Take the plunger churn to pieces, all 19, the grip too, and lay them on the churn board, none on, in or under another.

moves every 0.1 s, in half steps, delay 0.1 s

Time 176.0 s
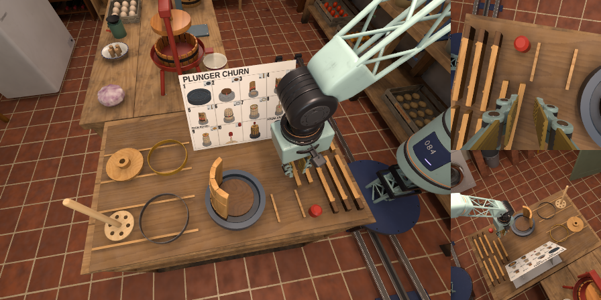C559 R552654324522598504405522477028e616486337

R459408478494472508500
R456408478495472510500
R453410478495472510505
R445414474494470508503
R431432468494472508500
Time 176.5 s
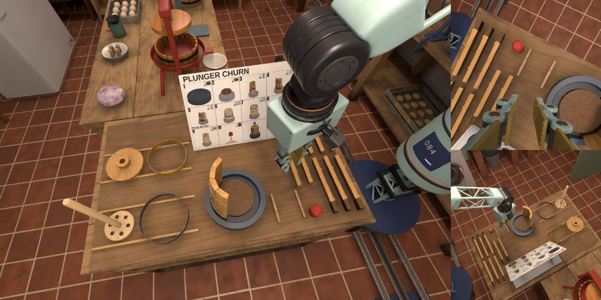C559 R539626318511599503414511450027e626477337

R420450462492472509500
R412474456495474510500
R406492455495478510500
R402508451494480508500
R403514452492480509500
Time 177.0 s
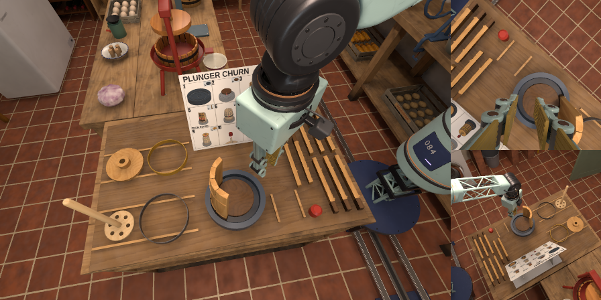C559 R518614308504600500429503430030e620483334

R406520452494480511500
R413526457495482510500
R438536470497488508500
R466550483497494508500
R486552491
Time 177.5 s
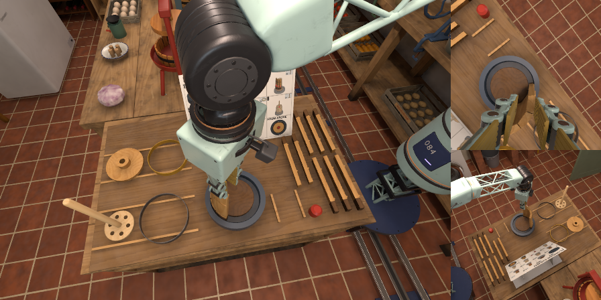C559 R496619297501600497441498419030e605500328

R493548495
R499540499
R500528500
R500514500
hold
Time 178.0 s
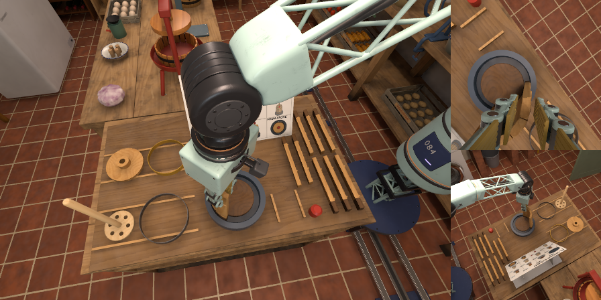C559 R494630296498600496442496419030e602504327

hold
hold
R500502500500500500470
hold
hold
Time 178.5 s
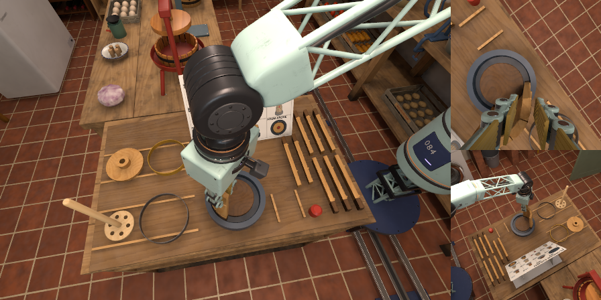C559 R494631296497600496442495419030e603504327

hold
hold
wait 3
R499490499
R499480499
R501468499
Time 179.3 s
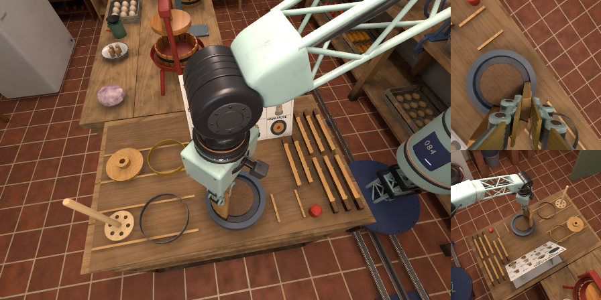C559 R494631296497600496442495419015e603503327

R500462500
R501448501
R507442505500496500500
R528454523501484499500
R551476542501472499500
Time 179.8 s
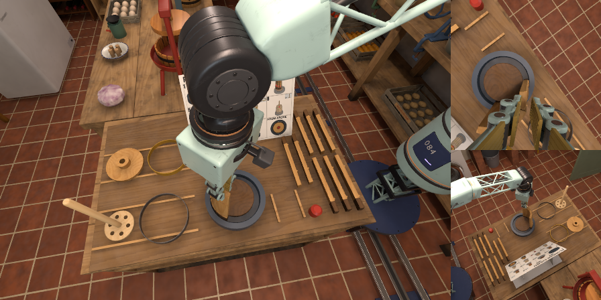C559 R494619296497600496443495418015e606499328

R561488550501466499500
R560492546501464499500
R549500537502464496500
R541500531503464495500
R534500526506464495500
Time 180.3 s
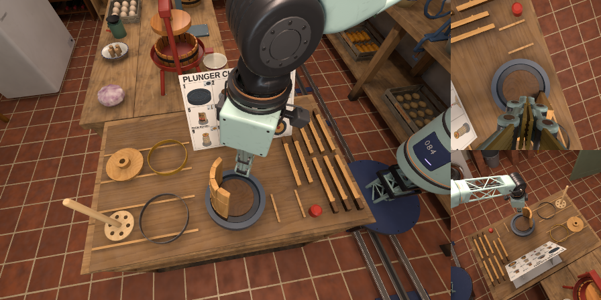C559 R509615307498600496470495405000e617485335

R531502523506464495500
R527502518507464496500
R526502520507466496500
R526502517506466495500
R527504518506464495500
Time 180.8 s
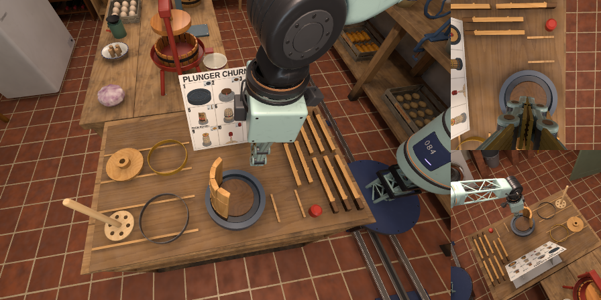C559 R517615313500600500503500400000e621481337

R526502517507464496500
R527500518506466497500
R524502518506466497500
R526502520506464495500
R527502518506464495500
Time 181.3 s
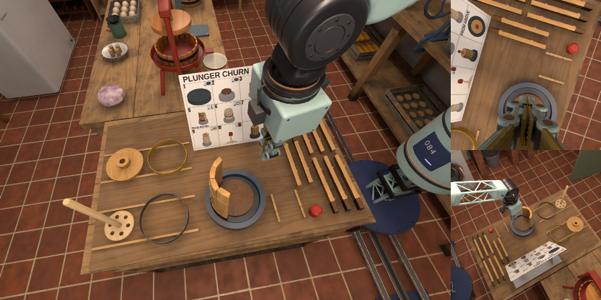C559 R524616319502600505536504407000e625478337

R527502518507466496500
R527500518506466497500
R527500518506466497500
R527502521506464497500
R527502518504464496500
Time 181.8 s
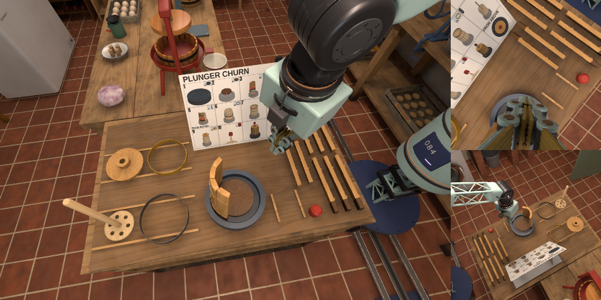C559 R531617324501599511564507424000e630474338

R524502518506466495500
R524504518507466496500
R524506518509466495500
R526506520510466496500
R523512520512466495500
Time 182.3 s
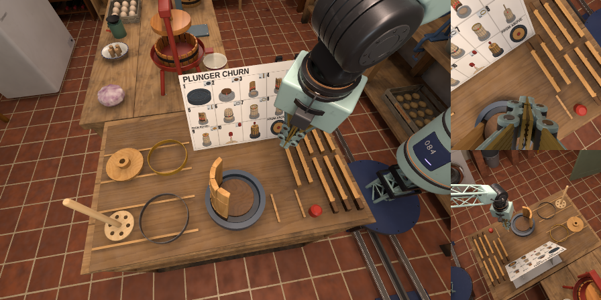C559 R538618329500599516586508450000e635470338

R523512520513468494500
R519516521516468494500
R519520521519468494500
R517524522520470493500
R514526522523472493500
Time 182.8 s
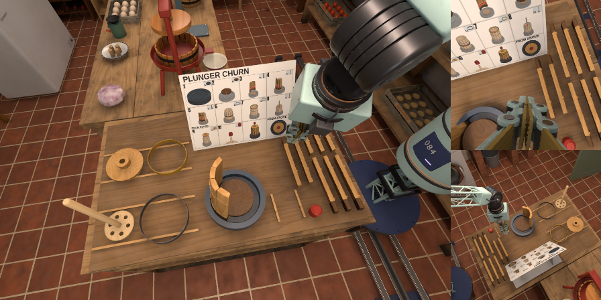C559 R543621334498597526597508477000e637469336

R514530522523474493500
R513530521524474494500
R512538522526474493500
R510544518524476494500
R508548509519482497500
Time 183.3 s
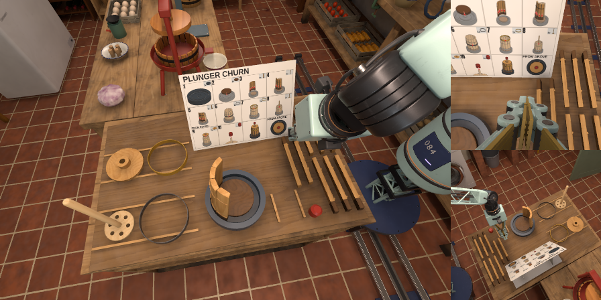C559 R547630340495589545600503507000e633473329

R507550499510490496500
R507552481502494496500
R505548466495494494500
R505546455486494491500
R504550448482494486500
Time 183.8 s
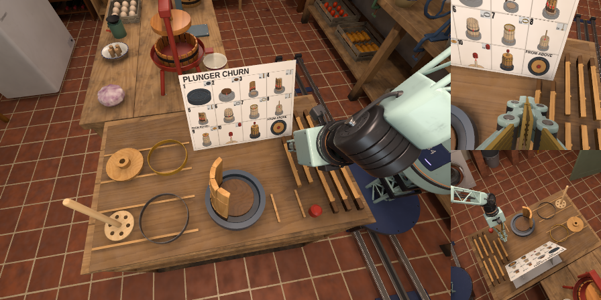C559 R549643338493586551598497518000e626480322

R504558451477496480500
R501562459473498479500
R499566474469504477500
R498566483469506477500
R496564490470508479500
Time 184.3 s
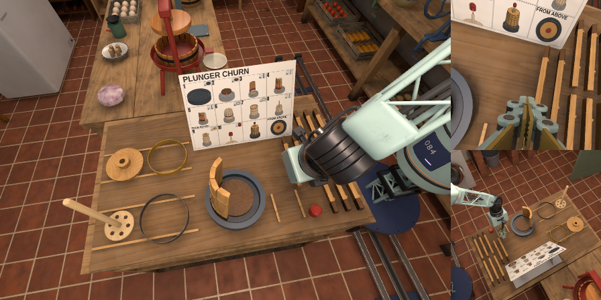C559 R550657327505593537597486522000e616489322

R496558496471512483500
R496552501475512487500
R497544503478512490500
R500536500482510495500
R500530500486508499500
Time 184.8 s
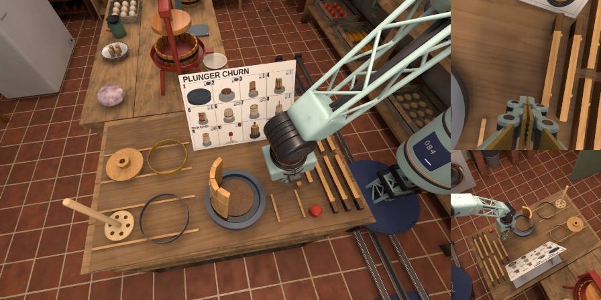C559 R549674325524596513595474517000e603502331

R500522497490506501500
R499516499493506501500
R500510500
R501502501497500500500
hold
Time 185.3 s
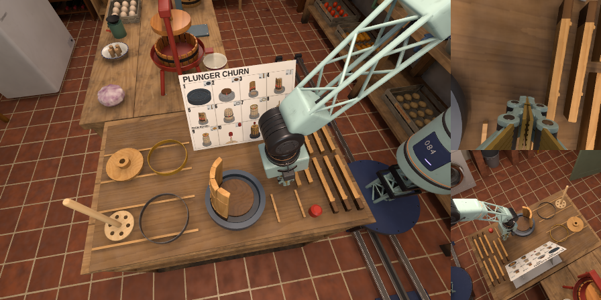C559 R549680325526597505596474514000e600505335

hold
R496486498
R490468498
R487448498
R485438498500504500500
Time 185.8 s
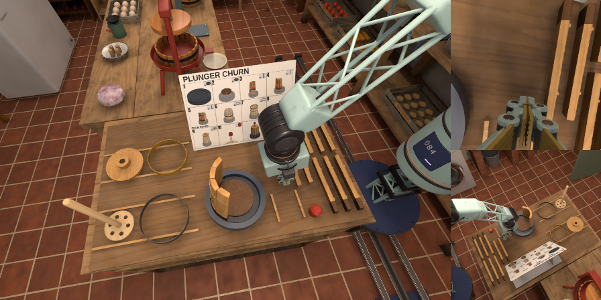C559 R549677325525597504595474515000e601503336

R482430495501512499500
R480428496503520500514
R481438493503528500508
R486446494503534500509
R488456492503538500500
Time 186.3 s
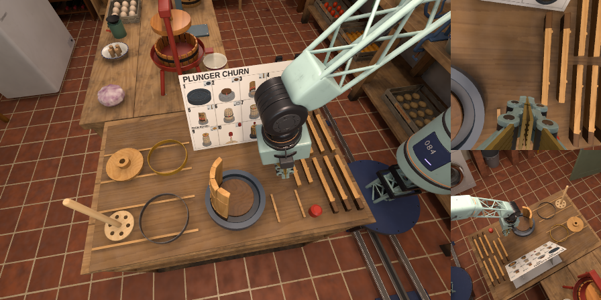C559 R544658324525597502597475501000e607495338

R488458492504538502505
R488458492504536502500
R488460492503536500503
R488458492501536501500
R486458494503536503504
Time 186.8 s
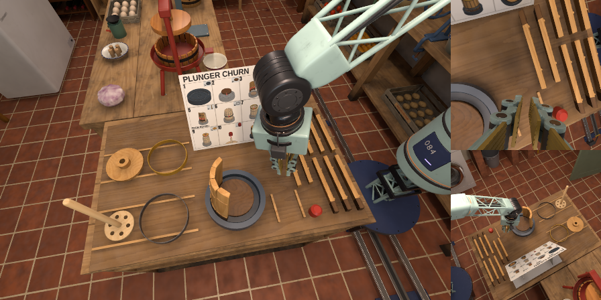C559 R541646322523597498592477467014e612490340

R488460492504536502500
R488460492503536500500
R488458492501536501500
R488458495503536503506
R488460495504536502500
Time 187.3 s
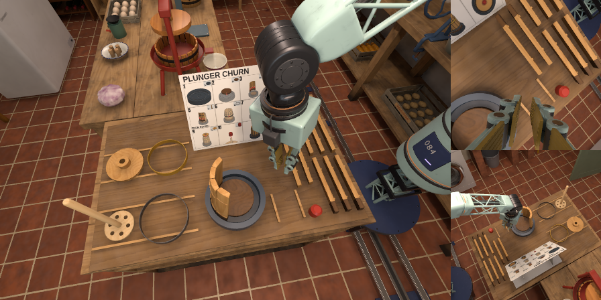C559 R537635320519598493575481437018e617484342

R488460492504536502503
R486458491503536503500
R485460489503536503500
R481466490503536503500
R479470489504536502504
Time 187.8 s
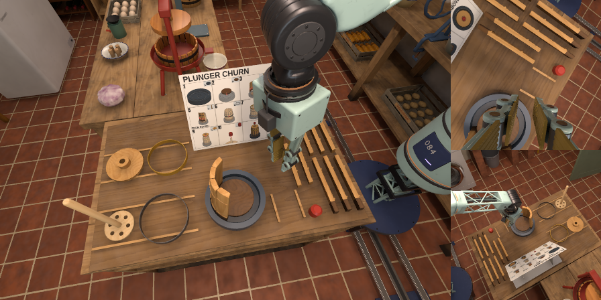C559 R534625318514599491553485417027e622480342

R478470487503536500500
R473474484503536503500
R470478484503536503500
R467482481503536503503
R463488480503536503500
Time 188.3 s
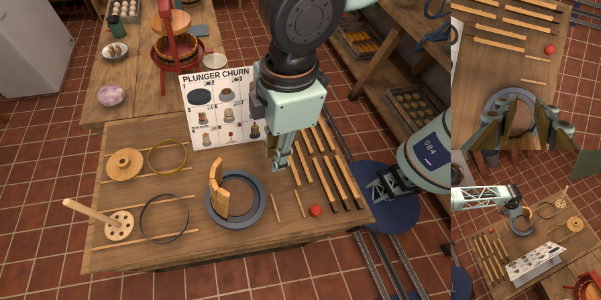C559 R527616314509599490518489402031e623479341

R462490478503536503500
R455496476504534504500
R448504474504534504500
R446508470504536504500
R445508469503536503500
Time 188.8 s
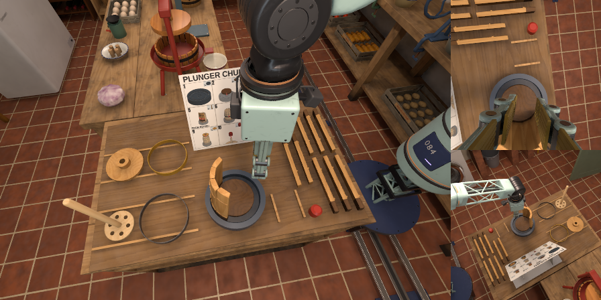C559 R517614309505600491489492401034e618484337

R444508467503536506500
R442510469503536506500
R444512470503536506500
R445518471503534506500
R459534478503524506500
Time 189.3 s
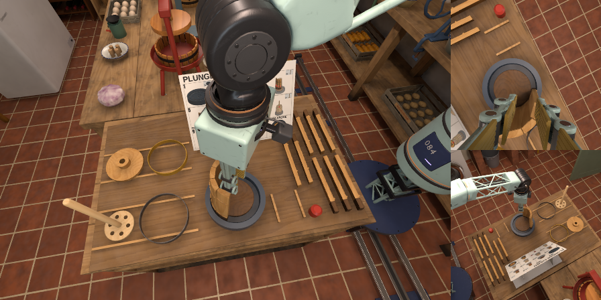C559 R500616300500600494453495412034e609495331

R477546486501514504500
R489550494500506503500
R497546497
R501536499
R500526500
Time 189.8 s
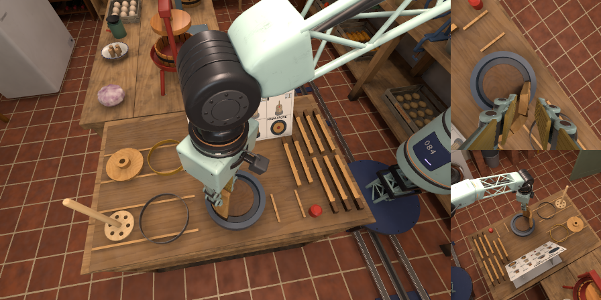C559 R494628296499600496442496419034e603503327

R499516501
hold
hold
hold
R500500500500500500466
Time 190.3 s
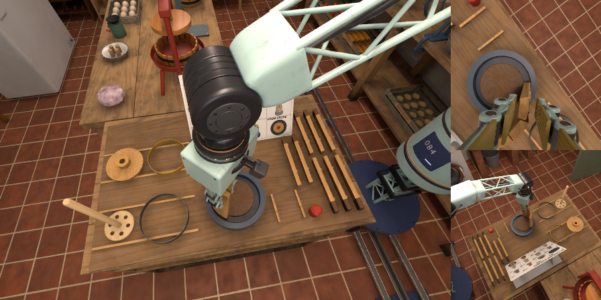C559 R494631296498600496442495419034e602504327

hold
hold
hold
hold
hold
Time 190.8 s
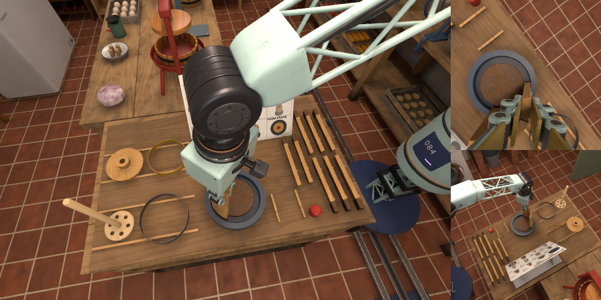C559 R494631296498600496442495419015e602504327

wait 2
R500496500
R500492500
R500486500
R500484500
R500482500
R500482500
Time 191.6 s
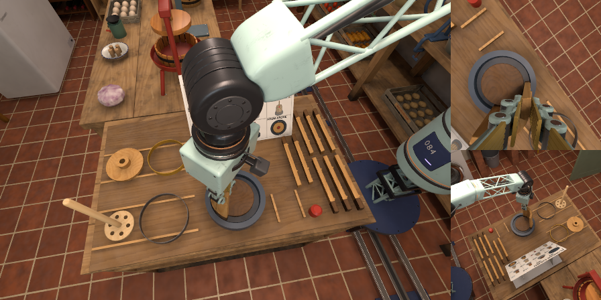C559 R494628296498600496442495419015e603503327

R499482499
R499482499
R499484499
R500488500
hold
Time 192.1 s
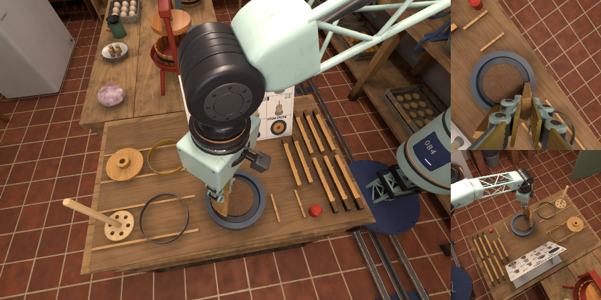C559 R494624296498600496442495419015e604502328

hold
hold
R500498500
hold
hold
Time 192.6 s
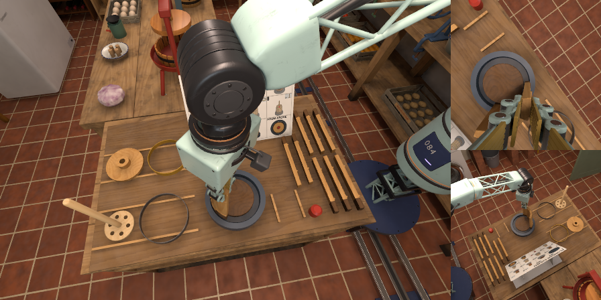C559 R494623296498600496442495419015e604502328

R500484500
R504470502500498500500
R523460517500490500500
R541466533500478500500
R553476544500470500500
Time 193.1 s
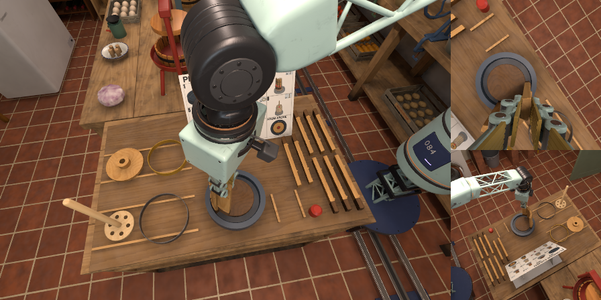C559 R497618298498600496446495416015e607498329

R557488546501466499500
R554498540504464496500
R546498534506464495500
R535500527506464495500
R530502524506464495500
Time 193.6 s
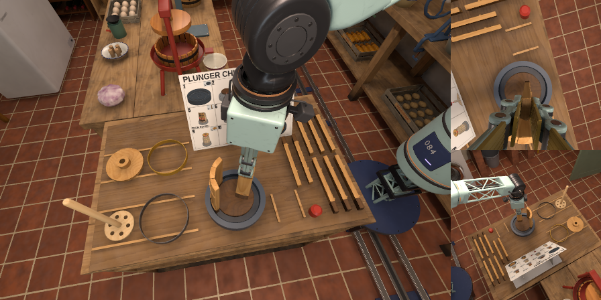C559 R511615309498600497476496403015e618485335

R527502521506464495500
R529500520506464495500
R527500518506464497500
R527500518506466497500
R529502517504466496500
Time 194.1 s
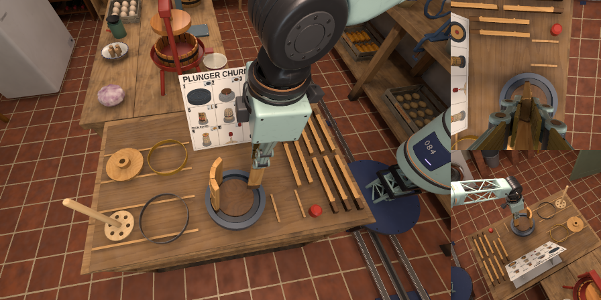C559 R517616314501600501507501400015e621481336

R527502518506464495500
R527502518507464496500
R527500518506464497500
R526500520506466497500
R526500520504466496500
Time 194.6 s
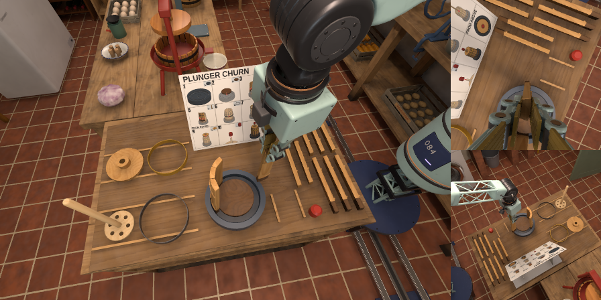C559 R526616319502600507543505410015e626477337

R526502520506464495500
R527502521507464496500
R527502518506466497500
R527500518506466497500
R527500518504464496500
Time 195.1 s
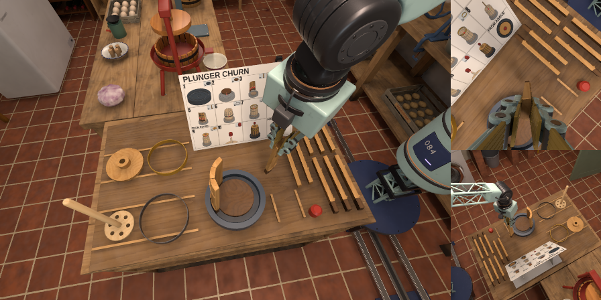C559 R533617325501599512570508429015e630473338

R527502518506464495500
R526504520509466495500
R524508521510466496500
R523510520512466495500
R522512521513466494500
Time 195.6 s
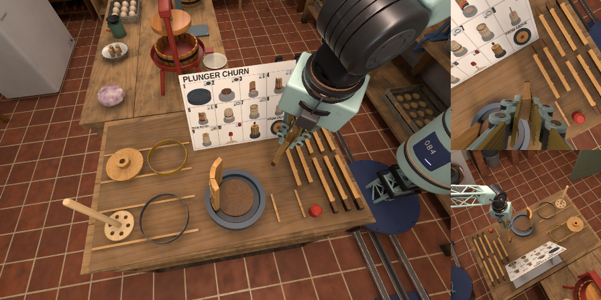C559 R540618330499598518590509457015e635469338

R520516520515468492500
R519518521516470494500
R519522521519470494500
R517526522522470494500
R514528522526472493500
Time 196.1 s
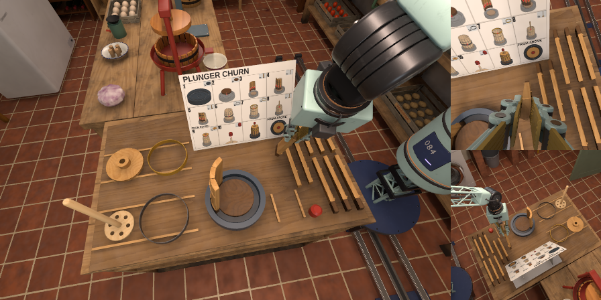C559 R545623336497595531599507487015e636469335

R513530521526474493500
R513536521526474493500
R513542521524476494500
R509548510519482497500
R507552499510488496500
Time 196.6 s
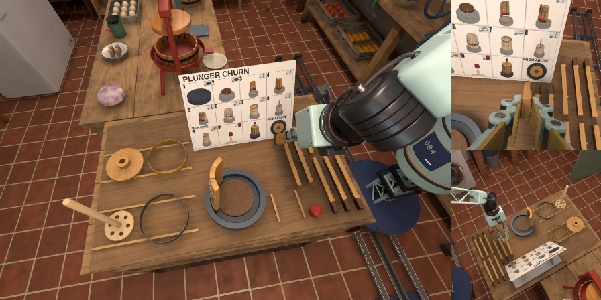C559 R548633342493586550599501512015e632474327

R505552482503492495500
R505548469495494494500
R504548456486494491500
R506552449482494486500
R505564452476496482500
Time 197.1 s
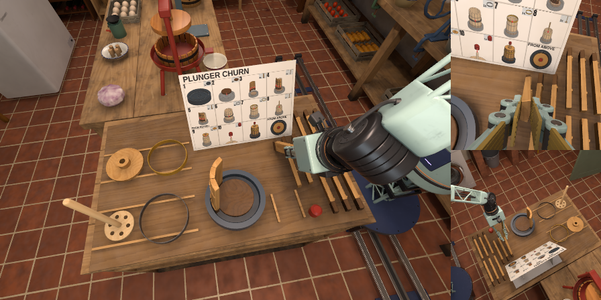C559 R549646334495587549598495519015e626481321

R502572460470498479500
R500572473465502475500
R497570484465506475500
R498566491467510478500
R497562497470512484500
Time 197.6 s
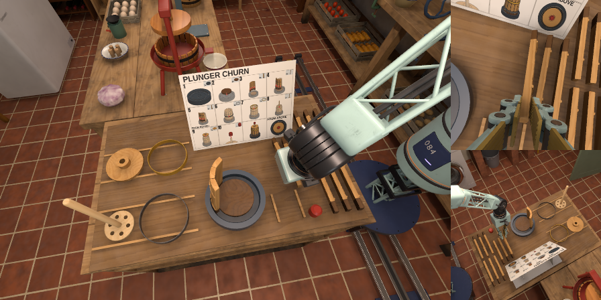C559 R550664325514595528596479521016e613492323

R497552500474512489500
R497546503476512492500
R499536501482510495500
R499534501486508496500
R500524500489506499500
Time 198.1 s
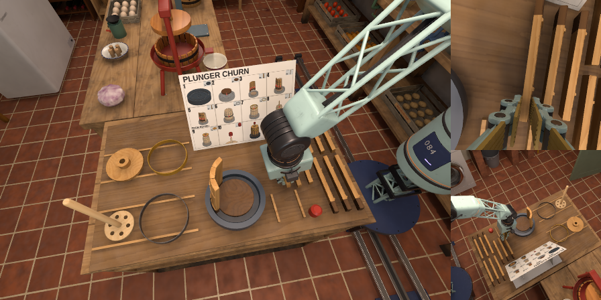C559 R549675325525596510595474517016e602503332

R500518500492504500500
R500508500
R499504501497502500500
hold
hold
